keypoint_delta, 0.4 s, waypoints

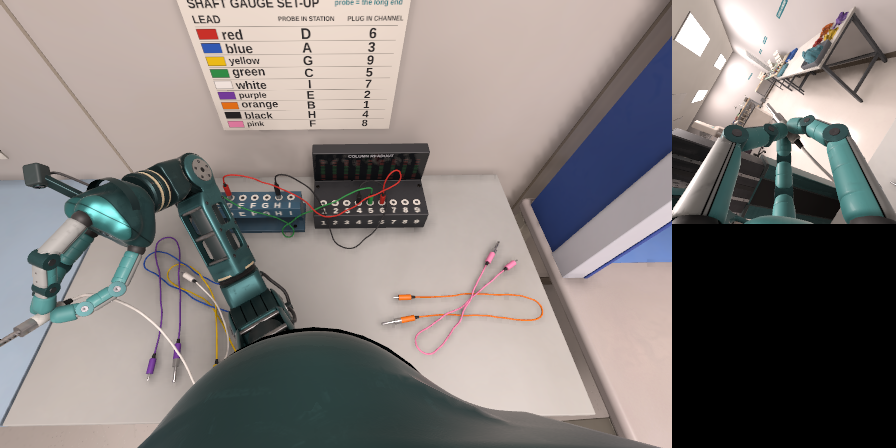R -316 336 120, -35 13 -93, -6 99 16, 4, tips 0 -4 147, 11 7 151, -12 7 151. Base. Camera 1556, 0 83 56, 100 0 0

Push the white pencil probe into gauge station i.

R497535478514505496514497494t500500500i483495491m518495490 B500500500
